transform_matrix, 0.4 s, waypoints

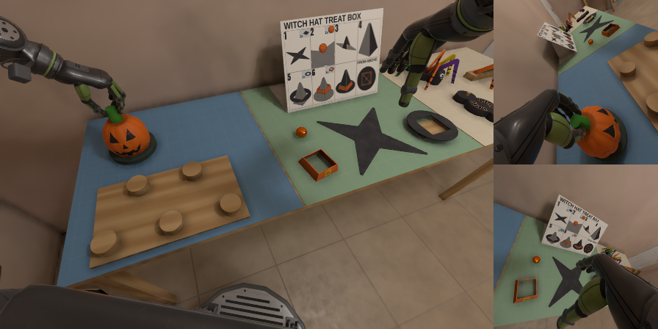R 511 -217 296, 0 0 -100, 100 0 0, 96, tips 15 -12 123, 21 106 124, 4 106 125, -13 107 122, -28 104 102. L 510 453 155, 0 0 -100, -63 77 0, 22, tips 15 -28 124, 22 -66 127, 4 -64 125, -13 -57 122, -28 -59 109. Base. Camera 97 13 516, 61 9 -79, 15 -99 0
right matrix: 0.000 1.000 -0.002 0.511 1.000 0.000 -0.001 -0.217 -0.001 -0.002 -1.000 0.296; gripper: 0.096; thumb: 0.015 -0.012 0.123; index: 0.021 0.106 0.124; middle: 0.004 0.106 0.125; ring: -0.013 0.107 0.122; little: -0.028 0.104 0.102
left matrix: -0.773 -0.634 -0.002 0.510 -0.634 0.773 0.000 0.453 0.001 0.001 -1.000 0.155; gripper: 0.022; thumb: 0.015 -0.028 0.124; index: 0.022 -0.066 0.127; middle: 0.004 -0.064 0.125; ring: -0.013 -0.057 0.122; little: -0.028 -0.059 0.109
base: 0.000 0.000 0.000

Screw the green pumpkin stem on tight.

right matrix: -0.001 1.000 -0.002 0.512 1.000 0.001 0.000 -0.217 0.000 -0.002 -1.000 0.296
left matrix: -0.998 -0.064 -0.003 0.511 -0.064 0.998 -0.005 0.451 0.004 -0.005 -1.000 0.154; gripper: 0.007; thumb: 0.015 -0.037 0.123; index: 0.021 -0.056 0.124; middle: 0.004 -0.061 0.124
